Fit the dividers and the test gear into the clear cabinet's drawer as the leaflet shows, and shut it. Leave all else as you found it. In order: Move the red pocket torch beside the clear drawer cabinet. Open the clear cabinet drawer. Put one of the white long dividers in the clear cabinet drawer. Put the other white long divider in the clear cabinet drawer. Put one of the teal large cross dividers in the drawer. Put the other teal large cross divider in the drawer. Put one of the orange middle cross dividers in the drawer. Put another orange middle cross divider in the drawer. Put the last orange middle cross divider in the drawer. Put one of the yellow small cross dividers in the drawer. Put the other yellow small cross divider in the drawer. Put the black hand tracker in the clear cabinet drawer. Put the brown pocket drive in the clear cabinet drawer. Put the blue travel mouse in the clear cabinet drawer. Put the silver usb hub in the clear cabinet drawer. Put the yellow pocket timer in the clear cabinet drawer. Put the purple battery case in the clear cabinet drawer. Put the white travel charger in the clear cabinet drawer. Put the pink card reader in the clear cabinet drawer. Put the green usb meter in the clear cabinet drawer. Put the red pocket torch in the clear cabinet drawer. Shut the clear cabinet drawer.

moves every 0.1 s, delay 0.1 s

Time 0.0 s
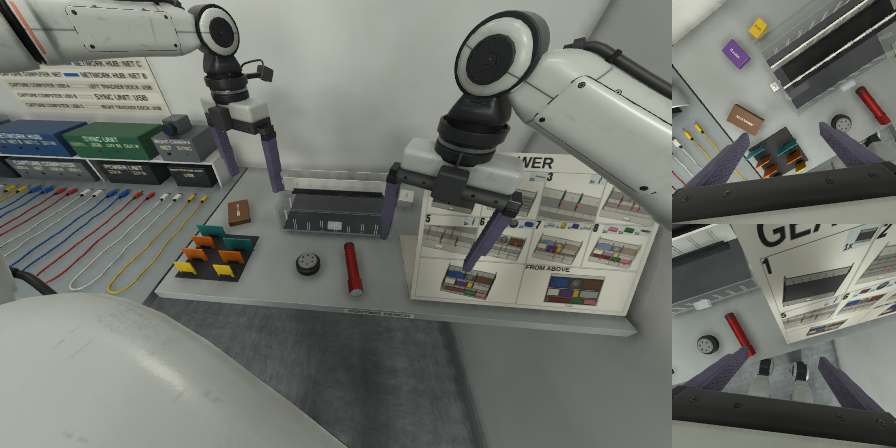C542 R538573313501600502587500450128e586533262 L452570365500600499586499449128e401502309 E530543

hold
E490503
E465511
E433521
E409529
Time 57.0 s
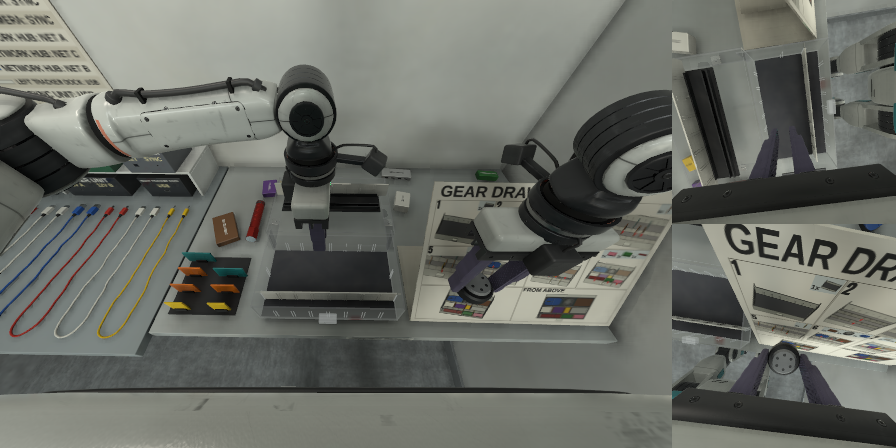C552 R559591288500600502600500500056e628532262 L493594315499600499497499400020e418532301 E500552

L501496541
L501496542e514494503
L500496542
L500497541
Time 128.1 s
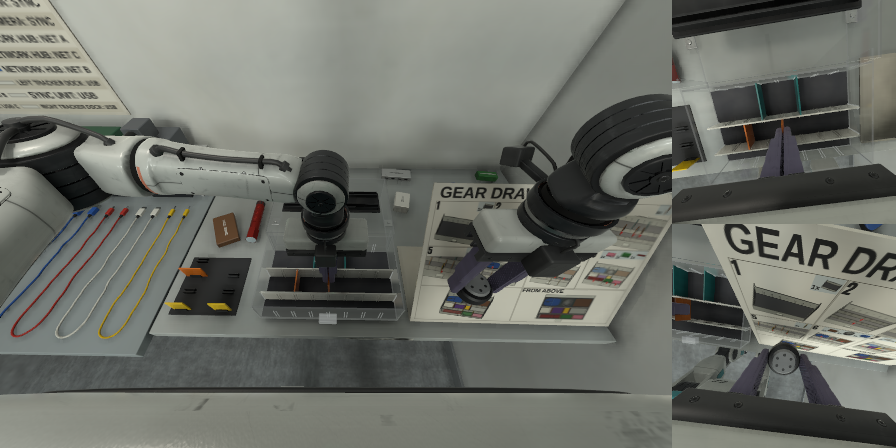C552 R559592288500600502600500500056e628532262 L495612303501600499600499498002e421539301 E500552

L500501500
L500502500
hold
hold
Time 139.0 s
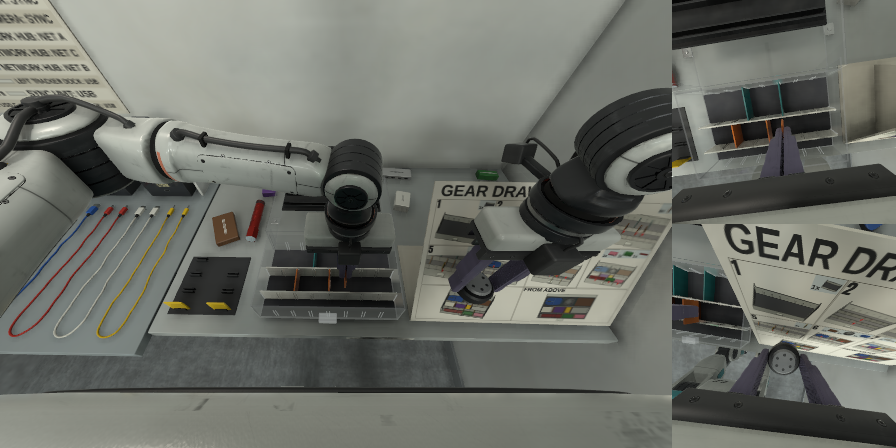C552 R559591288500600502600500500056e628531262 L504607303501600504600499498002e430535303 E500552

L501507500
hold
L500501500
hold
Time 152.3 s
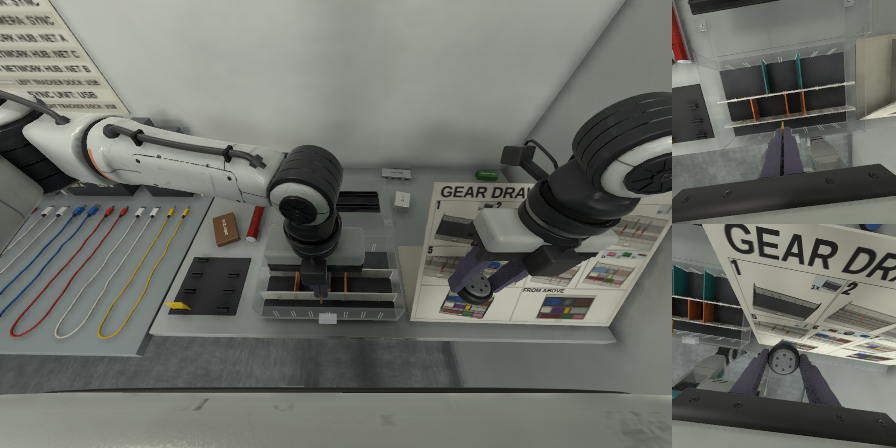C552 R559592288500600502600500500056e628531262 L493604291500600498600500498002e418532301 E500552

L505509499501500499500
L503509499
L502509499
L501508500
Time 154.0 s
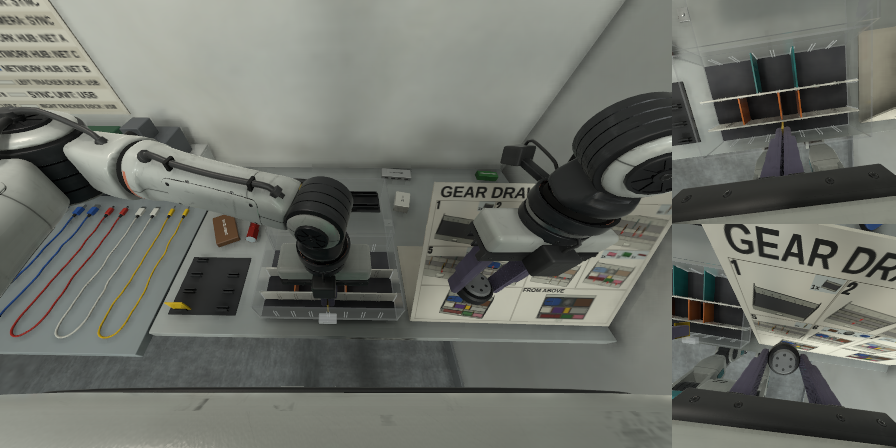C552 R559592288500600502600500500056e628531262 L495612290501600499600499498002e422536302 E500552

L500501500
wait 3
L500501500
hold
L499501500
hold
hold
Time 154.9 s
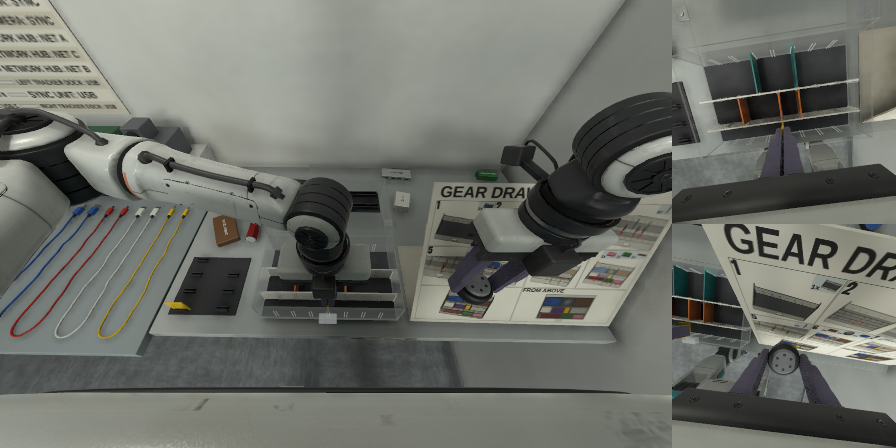C552 R559592288500600502600500500056e628531262 L495612290501600499600499498002e422537302 E500552

L499501500
hold
hold
L499501500
hold
L499501500
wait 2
L500503500
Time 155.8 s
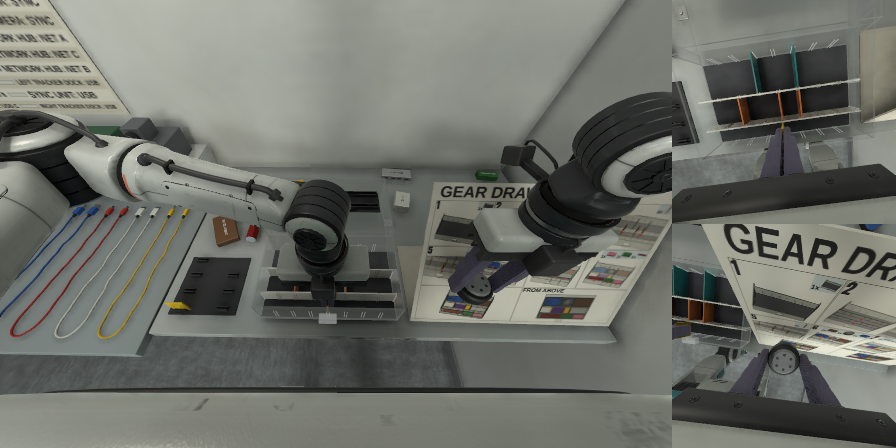C552 R559592288500600502600500500056e628531262 L495613290502600499600498498002e421537302 E500552

L500507500
L500510500
L500511500
L500512500
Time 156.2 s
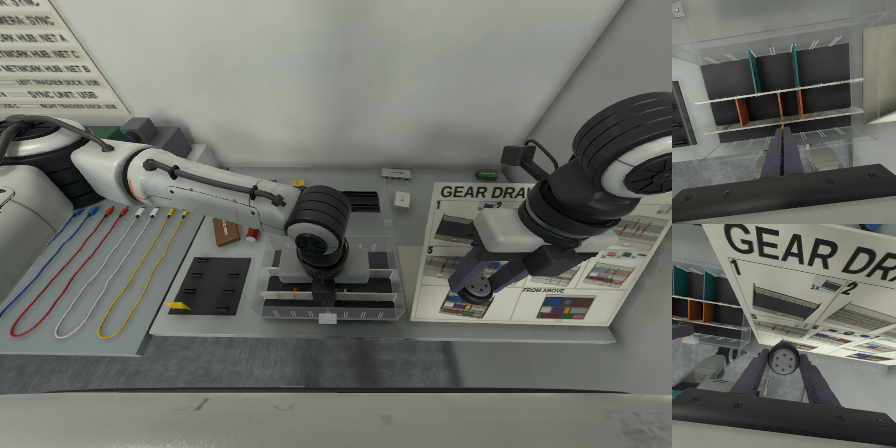C552 R559592288500600502600500500056e628531262 L495615290501600499600499498002e422539302 E500552

L500512500
L500509500
L500507500
L500506500
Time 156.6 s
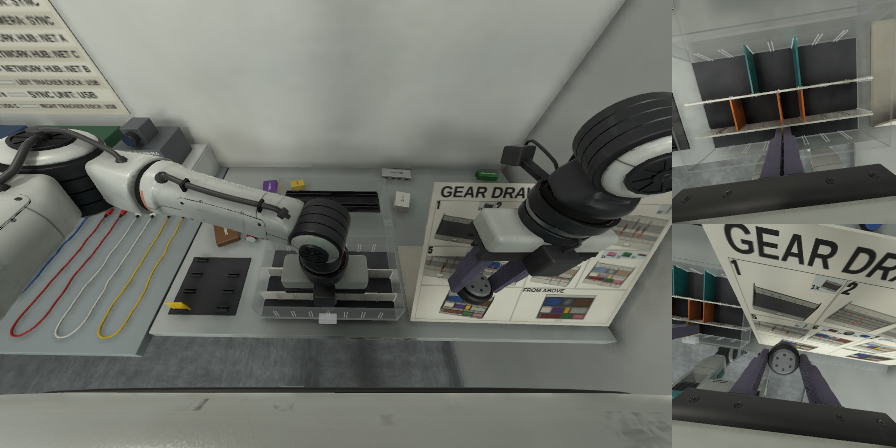C552 R559592288500600502600500500056e628531262 L495620290501600499600499498002e422541301 E500552

L500505500
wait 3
L500503500
L500501500500500500515
L500501500500500500511
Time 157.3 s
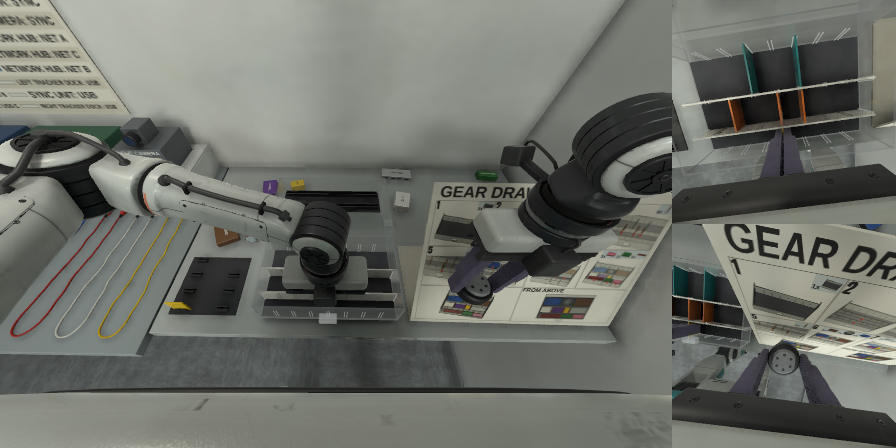C552 R559592288500600502600500500056e628531262 L495621290501600499600499498002e422542302 E500552

hold
hold
hold
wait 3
L498483500e497485501
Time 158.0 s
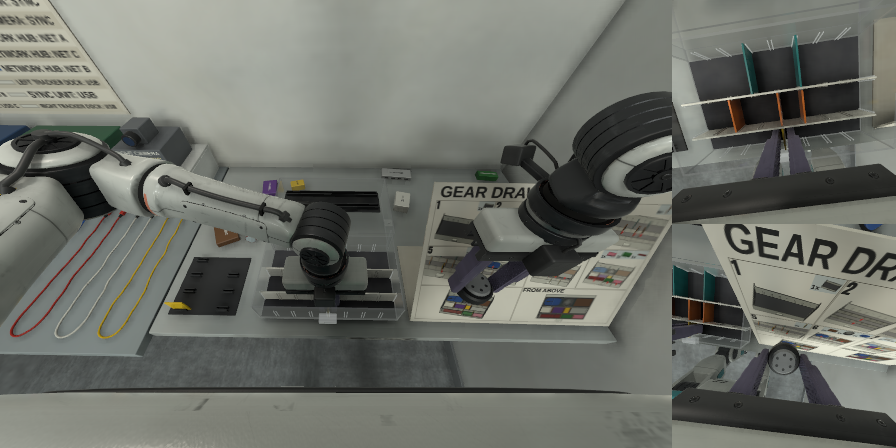C552 R559592288500600502600500500056e628531262 L495621290501600499600499498013e422542301 E500552

L494468500500501500504
L489470500500506500500
L485481500500511500500
L482488500499513501500
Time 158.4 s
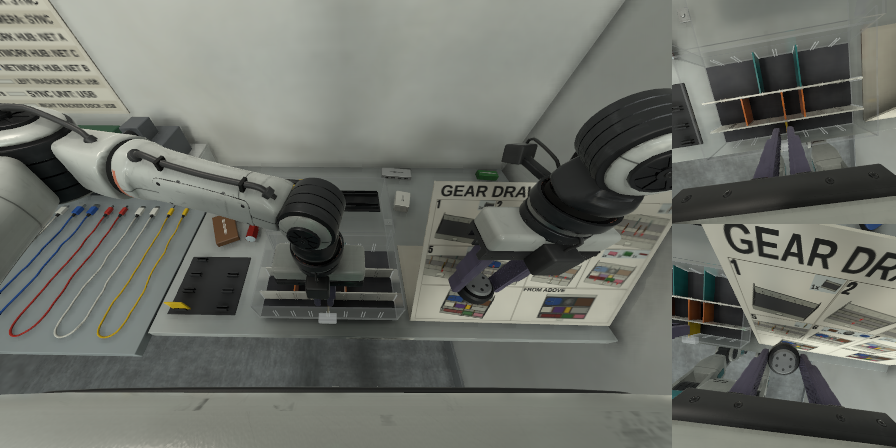C552 R559591288500600502600500500056e628531262 L492611290501600500600499494013e419535301 E500552

L479491500499514501500
L478492500500514500500
L478492500500513500500
L478493500500513500500
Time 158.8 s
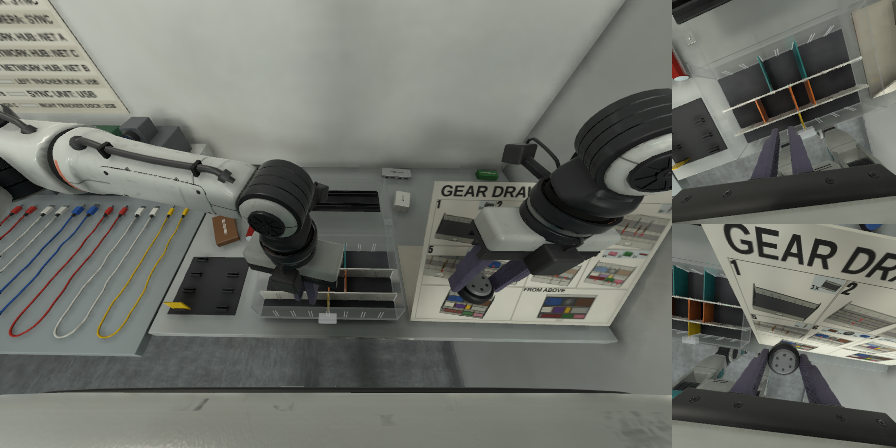C552 R559591288500600502600500500056e628531262 L484606290501600499596499473017e409532298 E500552

L477495500500514501500
L474497500500515501500
L472499500500516500500
L471500500500517500500e472497480
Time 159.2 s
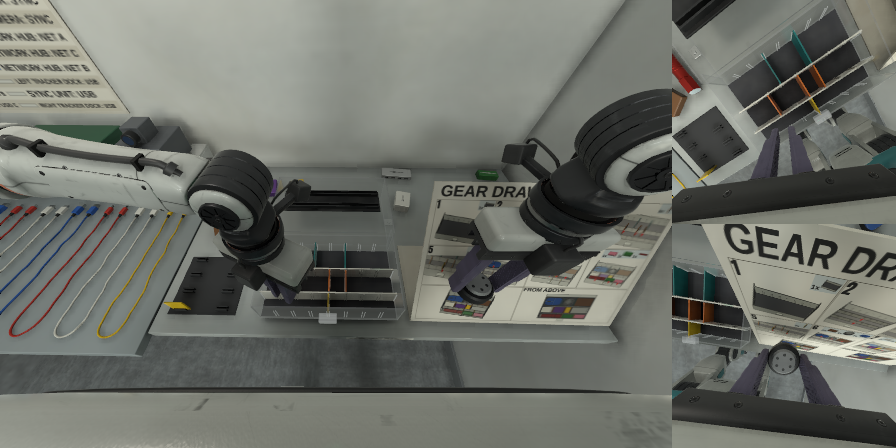C552 R559591288500600502600500500056e628531262 L474604290501600499588499453017e399531292 E500552

L471501500500517501500
L471501501500517501500
L470501501500517501500
L470501500500517500500
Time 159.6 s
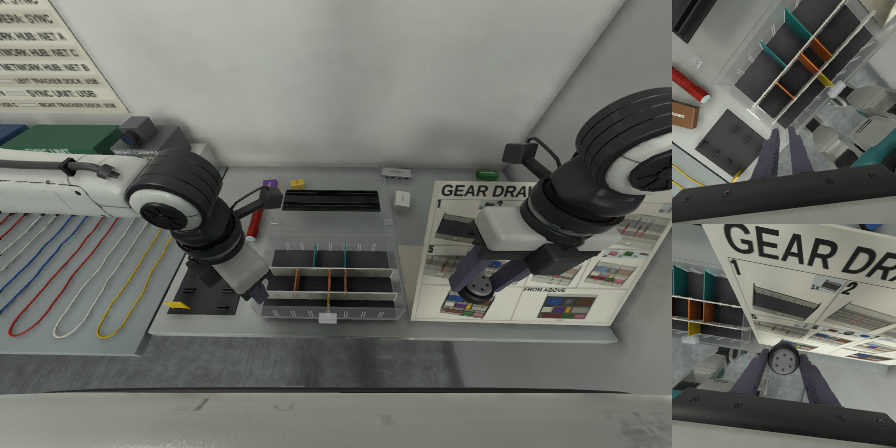C552 R559591288500600502600500500056e628531262 L463604291501600499575499434017e386530283 E500552

L470502499500517500500
L470502499500517501500e479499472
L470501501500517501500
L470501502500516501500
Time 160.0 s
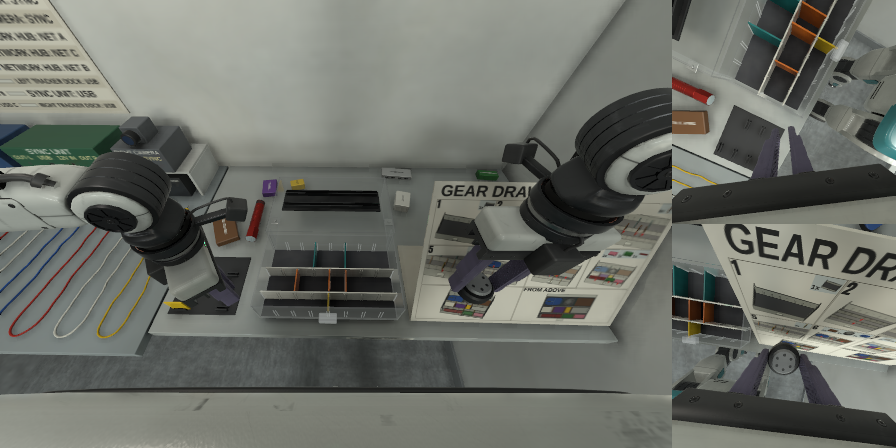C552 R559591288500600502600500500056e628531262 L448605290500600499553499415017e375531270 E500552

L470501500500516501500
L470501500500517500500
L470501500500517500500
L469503500500517501500
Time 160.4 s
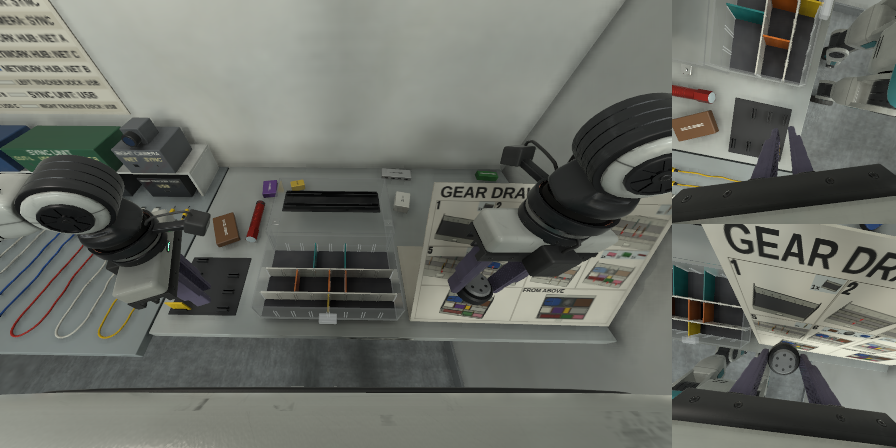C552 R559592288500600502600500500056e628531262 L435606291500600499530499405017e367532255 E500552

L469505500500517501500
L470511500500516501500
L472517500500513500500
L480523500500508500500
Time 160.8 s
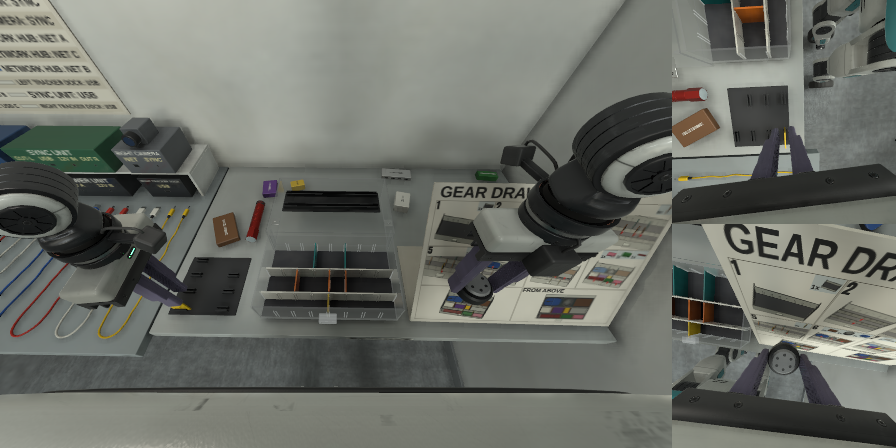C552 R559592288500600502600500500056e628531262 L421608290499600499505499400017e363534242 E500552

L488524500
L496519500
L499511500
L500508500
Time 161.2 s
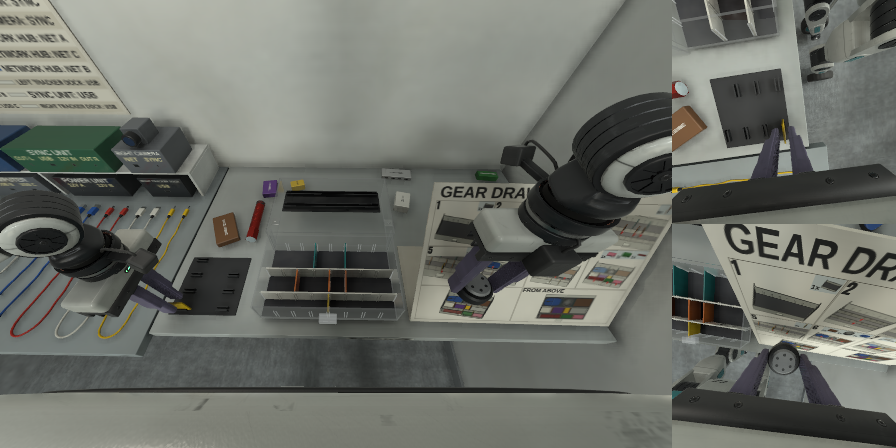C552 R559592288500600502600500500056e628531262 L416617290499600498498498400017e362535238 E500552

L500508500
L500508501
L500507501
L500504500
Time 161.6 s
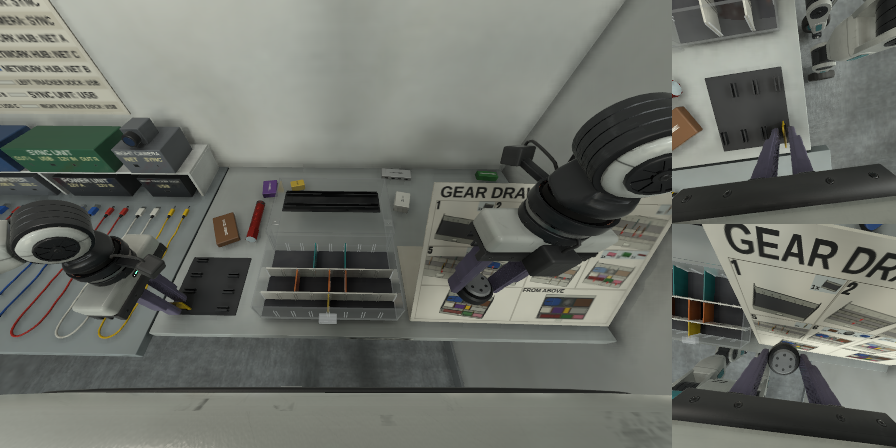C552 R559592288500600502600500500056e628531262 L415622290499600499498499400017e363536239 E500552

hold
hold
L500500500500500500483
hold
hold
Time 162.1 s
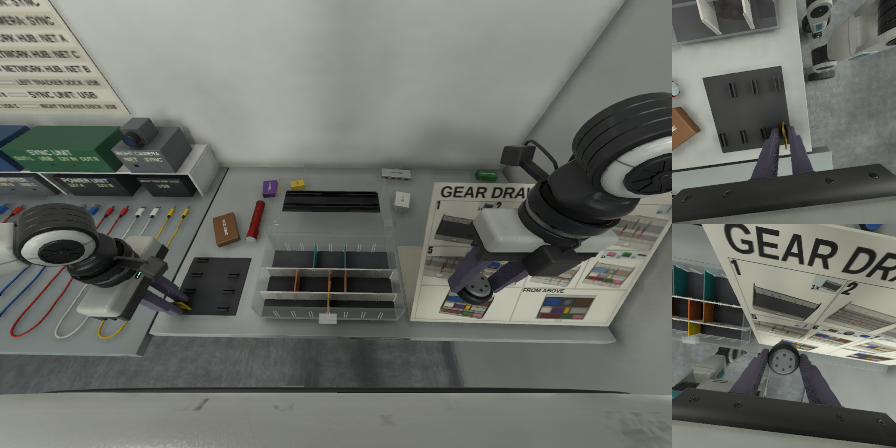C552 R559592288500600502600500500056e628531262 L415623290499600499498499400017e363536239 E500552

hold
hold
hold
hold
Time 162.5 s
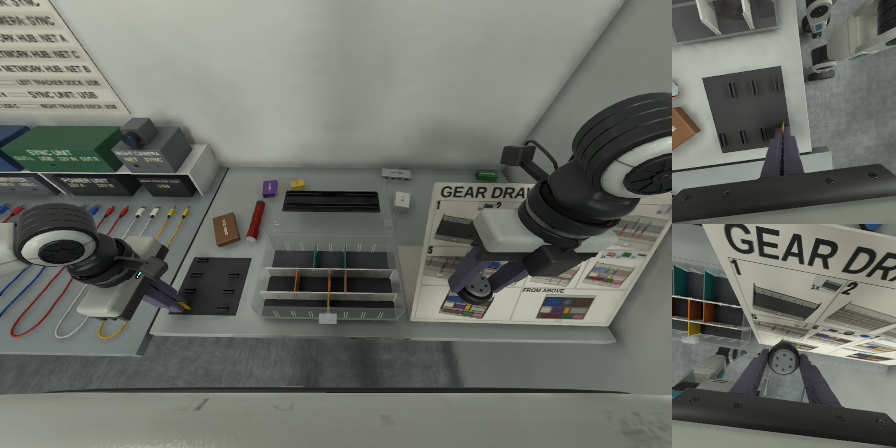C552 R559592288500600502600500500056e628531262 L415623290499600499498499400002e363536239 E500552

hold
L500494501
L500486501500499500500
L503480501501495500500
L506477500501492500500
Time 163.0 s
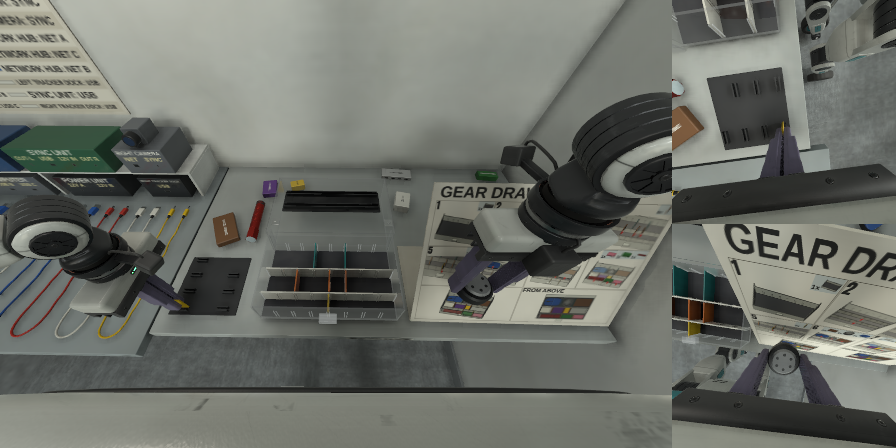C552 R559592288500600502600500500056e628531262 L416619291499600499499499400002e363536239 E500552

L510477499500491500500
L514480500500490500500
L521484500499488500500e504494521
Re499503501 L528487500499485500500
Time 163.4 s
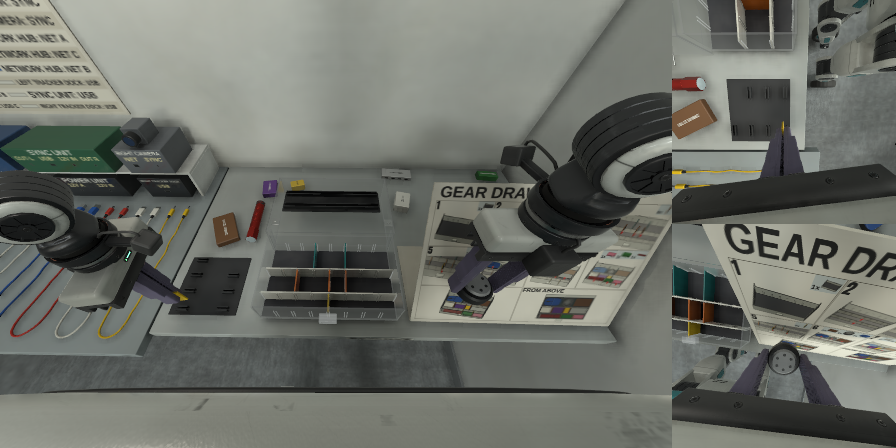C552 R559592288500600502600500500056e628531262 L421609291499600499515500401002e363535240 E500552

Re500505500 L534490500500485500500e510494535
L537492500500485500500
L538492500500485500500
L538493499500485499500
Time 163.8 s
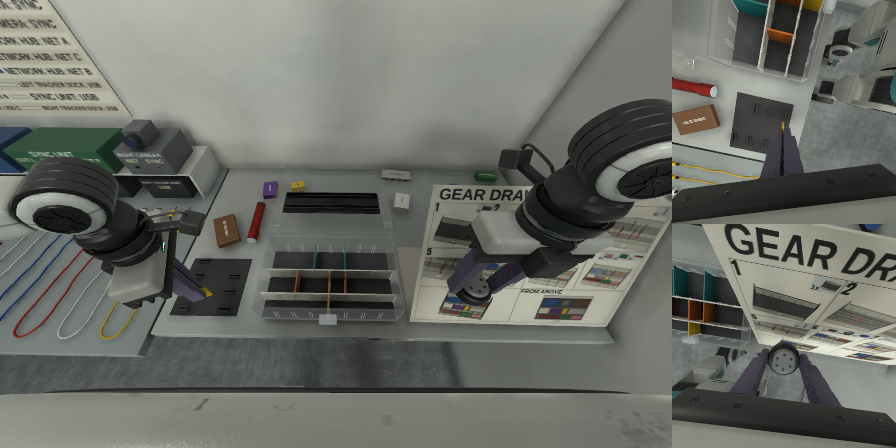C552 R559593288500600502600500500056e628533262 L436606291499600499537500407002e367533255 E500552

L538494500500484499500e522493538
L539495500500484499500
L539496500500484499500
L538498501500483499500
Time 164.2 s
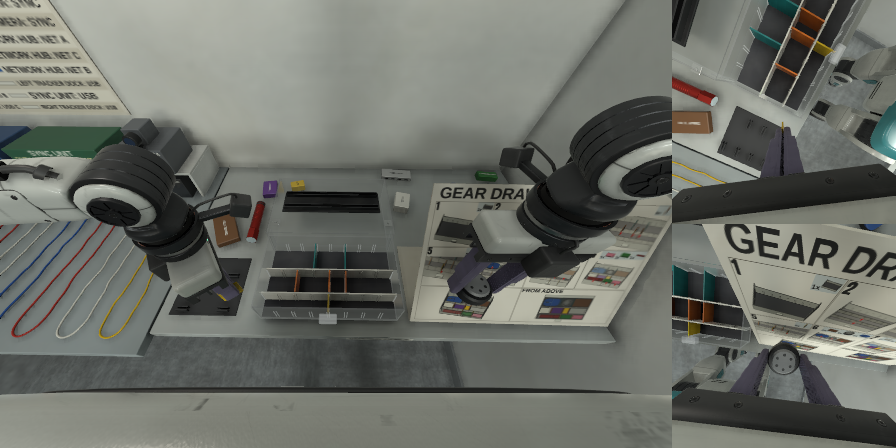C552 R559592288500600502600500500056e628533262 L453602291499600499558500418002e377530273 E500552

L538500501500482499500
L538500500500482499500
L538501500500483499500e536497526
Re501498499 L538501500500483500500
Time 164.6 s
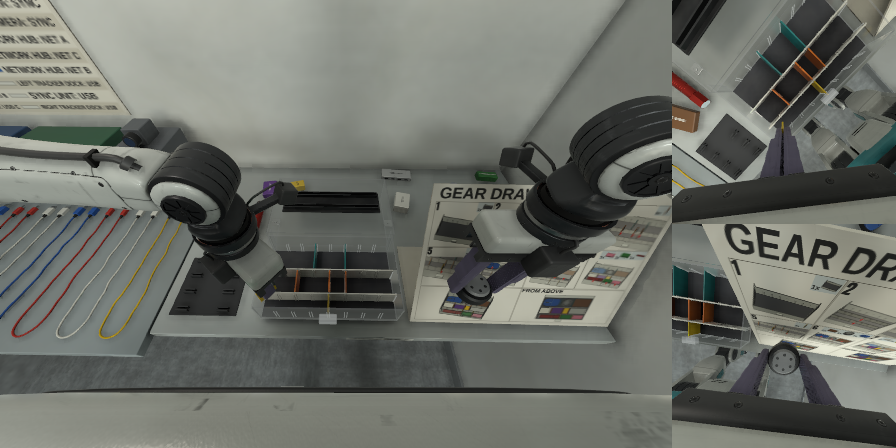C552 R559592288500600502600500500056e628533262 L469602291500600499578499437002e392529288 E500552

L538500501500482500500
L538501501500482499500
L538502500500483499500
L539500500500483499500
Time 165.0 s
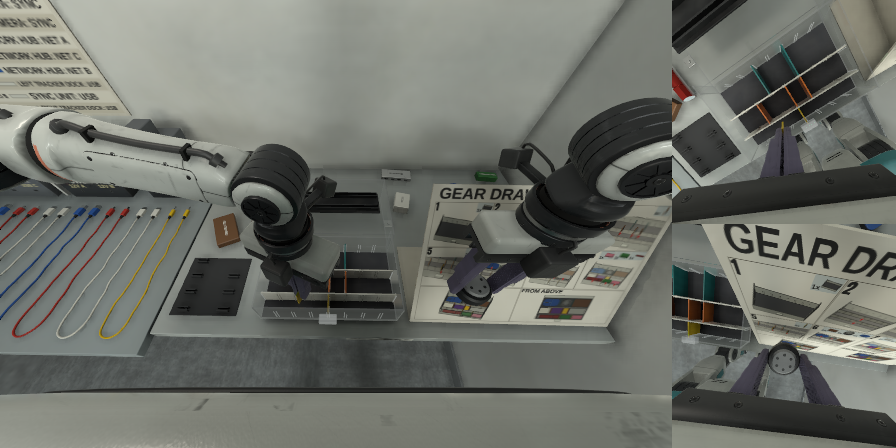C552 R559593288500600502600500500056e628532262 L484603291499600498590500457002e410528298 E500552

L539500500501483499500
L537501500501483499500
L534502500500482499500
L531503500500483499500
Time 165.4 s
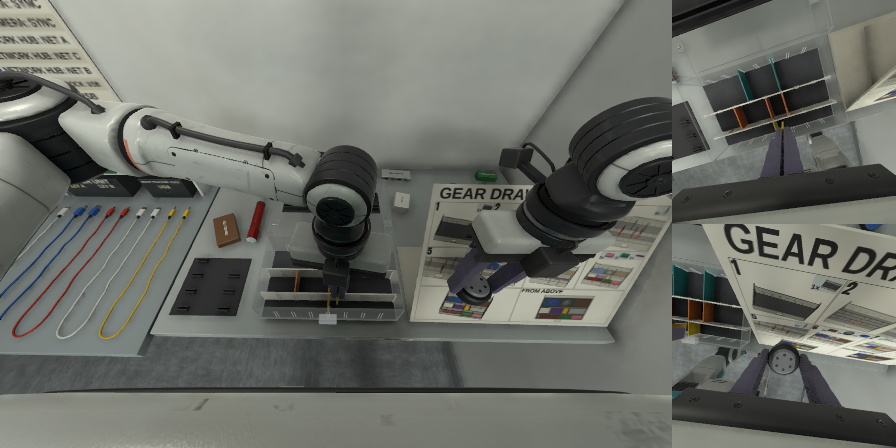C552 R559593288500600502600500500056e628532262 L502603291500600499599500486002e428529303 E500552

L524505500500490499500
L517508500
L510510499
L506510499
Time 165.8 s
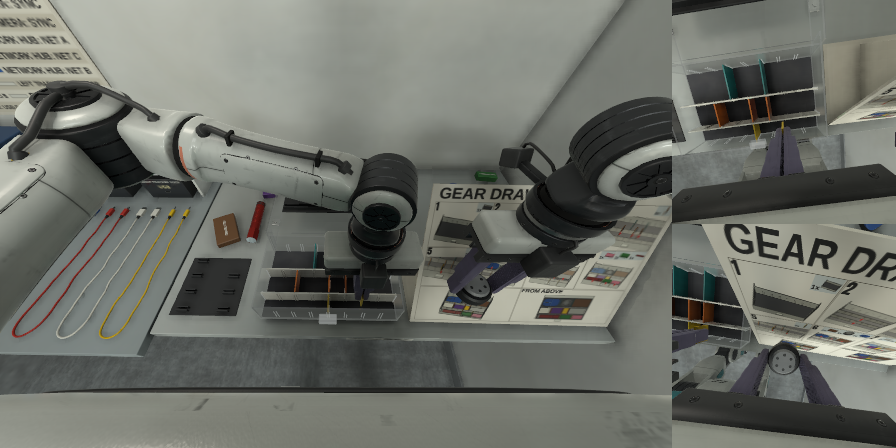C552 R559593288500600502600500500056e628532262 L512606291501600499600499498002e438531304 E500552

L504510499
L502509500
L501507500
L500506500
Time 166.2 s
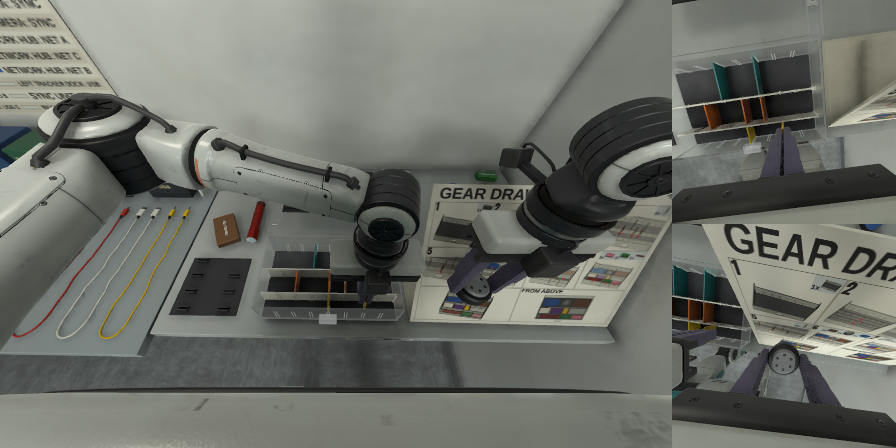C552 R559593288500600502600500500056e628532262 L513610291501600499600499498002e440534304 E500552

L500504500
hold
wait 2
L500500499
L500500498
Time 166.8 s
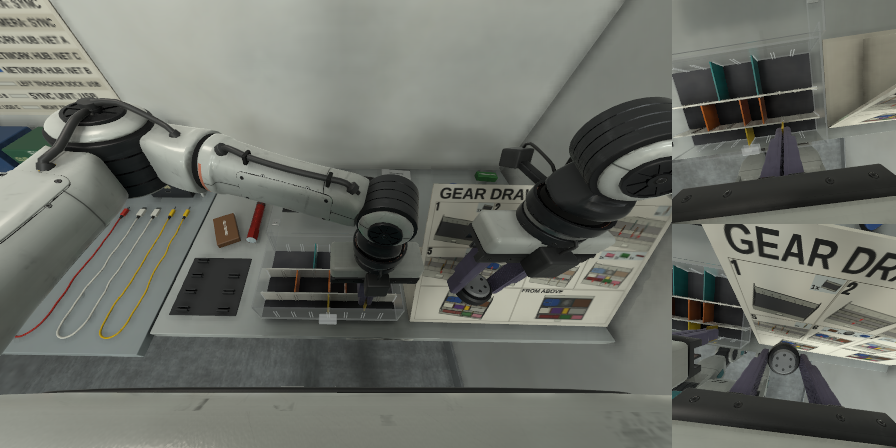C552 R559593288500600502600500500056e628532262 L513612291501600499600499498002e441535304 E500552

L500501498
hold
L500502500
hold
L499503500
hold
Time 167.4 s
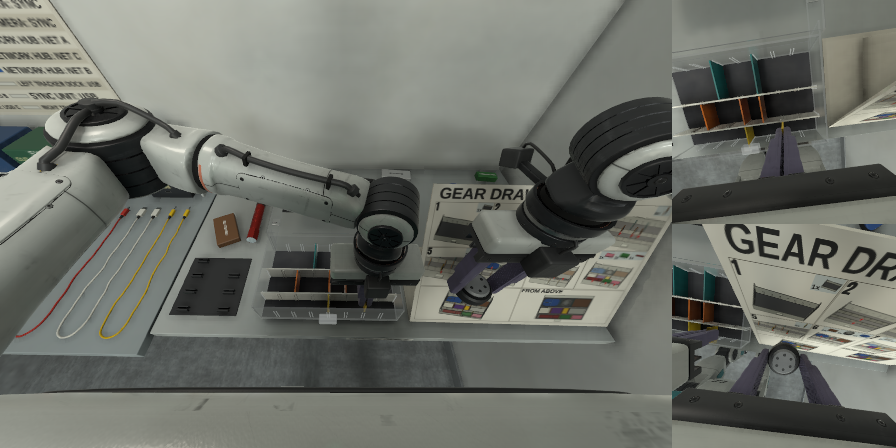C552 R559593288500600502600500500056e628532262 L514612290501600499600499498002e441535304 E500552

hold
hold
L500502500
L499501500
L499500500
L500500499
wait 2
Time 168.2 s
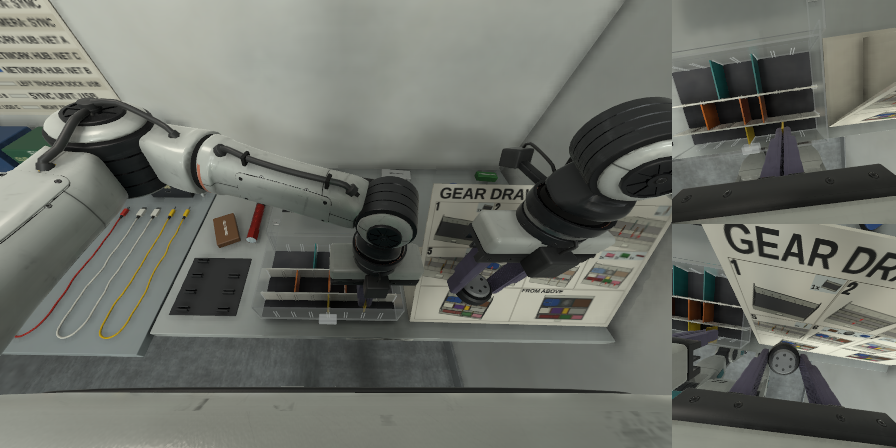C552 R559593288500600502600500500056e628532262 L513612290501600499600499498002e441535304 E500552

L500501500
L499502500
L499502500
L500502500
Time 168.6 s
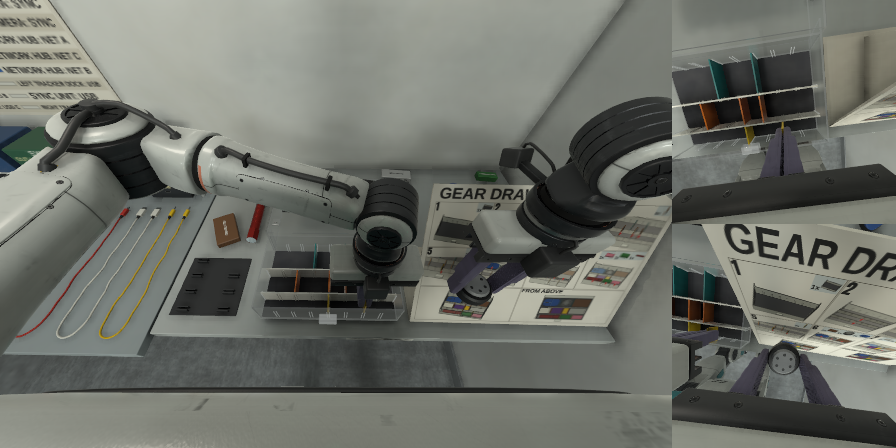C552 R559593288500600502600500500056e628532262 L513612290501600499600499498002e441535304 E500552

hold
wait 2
L500501500
L500502500
hold
